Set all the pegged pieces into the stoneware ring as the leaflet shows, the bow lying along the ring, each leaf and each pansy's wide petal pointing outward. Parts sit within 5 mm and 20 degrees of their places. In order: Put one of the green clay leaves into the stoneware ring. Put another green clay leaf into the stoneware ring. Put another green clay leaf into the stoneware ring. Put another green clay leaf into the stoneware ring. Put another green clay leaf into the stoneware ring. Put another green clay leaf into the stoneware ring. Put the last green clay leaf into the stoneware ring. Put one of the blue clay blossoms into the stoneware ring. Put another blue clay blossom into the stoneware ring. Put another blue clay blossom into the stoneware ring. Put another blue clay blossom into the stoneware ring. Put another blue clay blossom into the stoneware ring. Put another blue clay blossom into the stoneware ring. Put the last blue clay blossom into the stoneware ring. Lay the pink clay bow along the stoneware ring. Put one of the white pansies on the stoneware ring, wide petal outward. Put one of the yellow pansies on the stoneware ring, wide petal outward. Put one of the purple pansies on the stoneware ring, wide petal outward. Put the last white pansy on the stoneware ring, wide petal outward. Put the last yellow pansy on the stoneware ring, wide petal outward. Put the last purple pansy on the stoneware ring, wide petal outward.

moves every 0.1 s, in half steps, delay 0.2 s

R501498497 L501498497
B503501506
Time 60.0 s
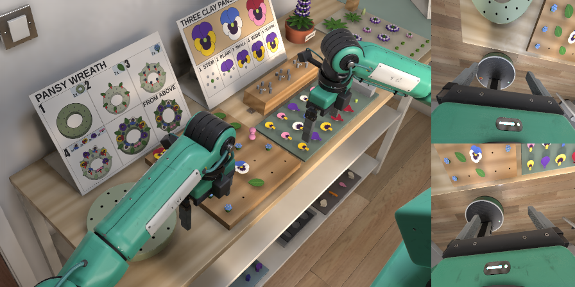C546 R573689454501600500567500575110e655673464 L505697396500600499566500575110e454666324

B511503521
B520506538
B526508550
B526509550
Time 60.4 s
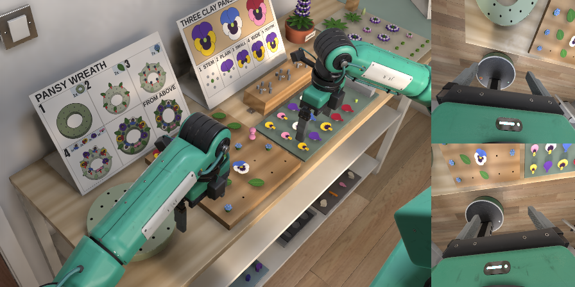C546 R565688454500600500564500577110e650673466 L500696394500600499563501578110e452666321

B521507540
B512503523
hold
hold
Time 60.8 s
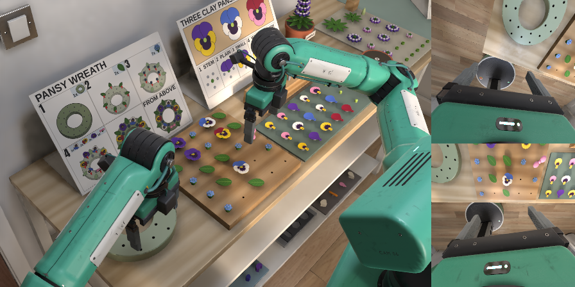C546 R535689452501600500553499585110e618673476 L478697385501600499552500585110e442666305

hold
hold
hold
hold
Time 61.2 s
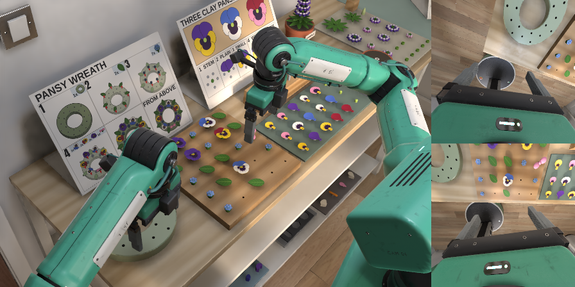C546 R536689452500600500553500585110e616673477 L479696385500600499552501585110e441666304

hold
hold
hold
hold
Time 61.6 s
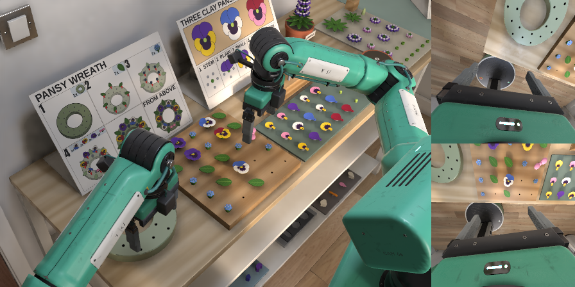C546 R536689452501600500553500585110e616673477 L479696385500600499552500586110e441666304

R501500497500514500460e504492500 L505498492e496492498
R503502498501530502460e512480500 L511498487e499486491
R506508499501552502460e522472498 L516498481e494472487
R507518500500572500460e524480497 L519498474e497462483
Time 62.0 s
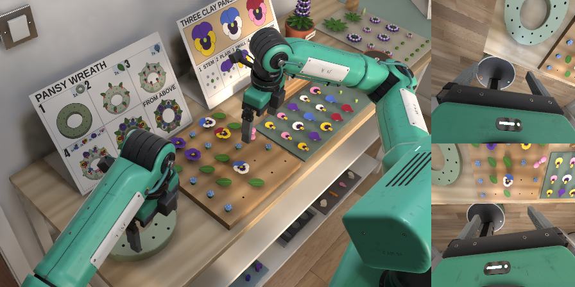C546 R536689453501600500558500581098e616672477 L479697384500600499552500585110e441665304

R507532500498590501472 L525498468e494460478
R507544500500600500500 L529498466e495474480
R508552502500606500500 L533498461e497494488
R508558502500608500500 L536498459e496500486
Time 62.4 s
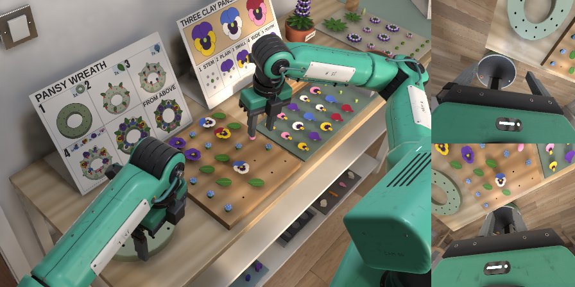C546 R537695453500600500592500538041e621668476 L484697379500600499552501586110e440658300

R508564502500608500500e528506492 L536498459e499502487
R508570502500608500500 L535500458
R508572502501608502500 L536496459
R509580499500606500500 L538500458
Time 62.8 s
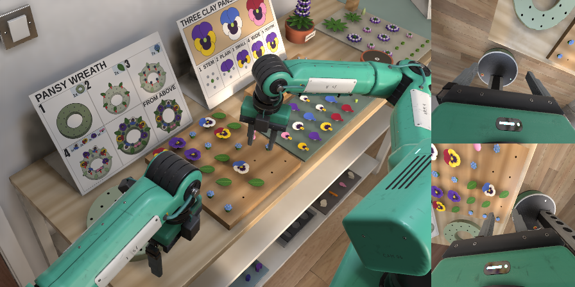C546 R539708454501600500592499462041e626671475 L491696371500600500552500586110e439657297

R508578502500600500500 L534498460
R505572501501588502500 L529498463
R504558500501572502500 L527498467
R504546500500556500500 L525498471499500498500
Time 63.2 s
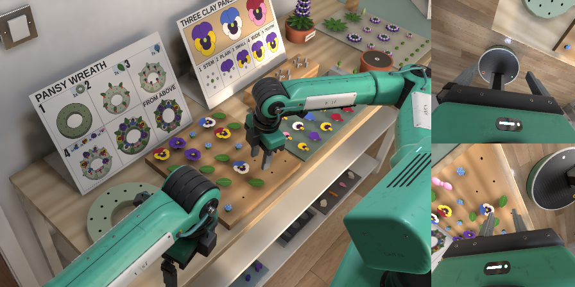C546 R540725455501600500542500409041e630672473 L499697363500600500552501586110e438657295

R502530499500536500500 L520498479
R502516499501522502500 L512500486
R501506497 L506500491
R501500497500502500500
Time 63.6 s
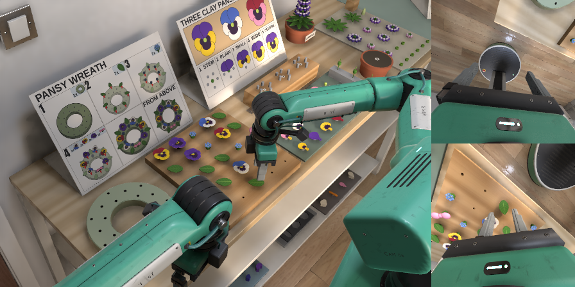C546 R541734455500600500507500400041e632674473 L503696358500600499552501585110e438657295

R501498497
L501498497
hold
hold
R501496497 L501498495
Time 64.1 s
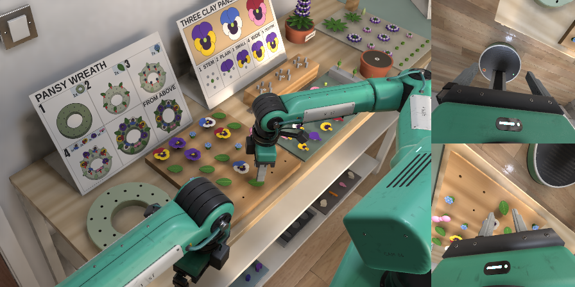C546 R541734455500600500504500400041e632674473 L503697358500600499552501585110e438657295

R501494495
L501498495
hold
L501498497
hold
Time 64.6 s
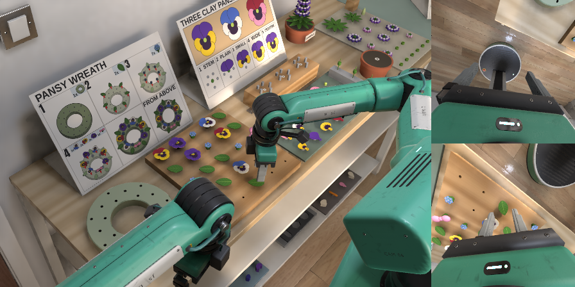C546 R541734455500600500505500400041e632674473 L504696357500600499552501585110e438657294

R501508497500502500500
R501524497
R501540497
R500546496501502502500
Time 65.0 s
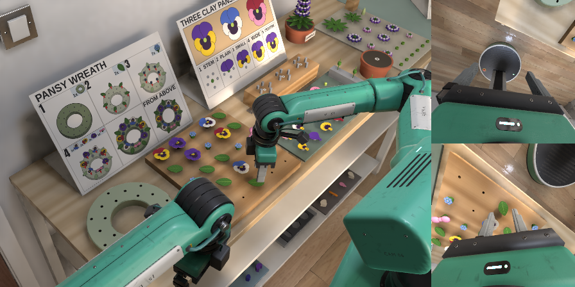C546 R541735455500600500504500400041e632675473 L504696357500600499552501585110e438657294

R501542497
R501530497
R501516497500500500460
hold
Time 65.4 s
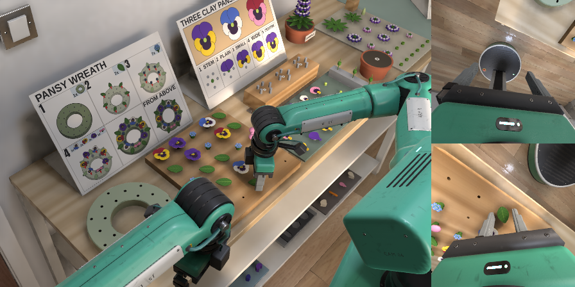C546 R541744455500600500503500400041e632677472 L504696357500600499552501585110e438657294

hold
hold
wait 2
R502486499
R502474499
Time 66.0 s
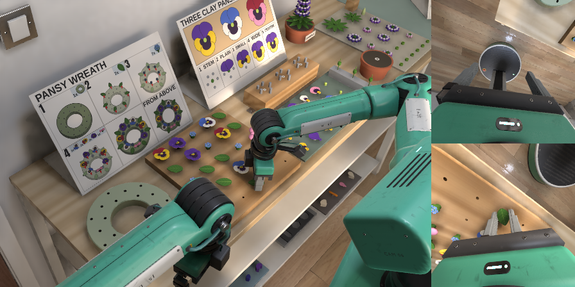C546 R541746455500600500503500400025e631678472 L504696357500600499552501585110e438657294

R501460497
R498450497502498499500
R488450488502490499500
R474458476500480500500
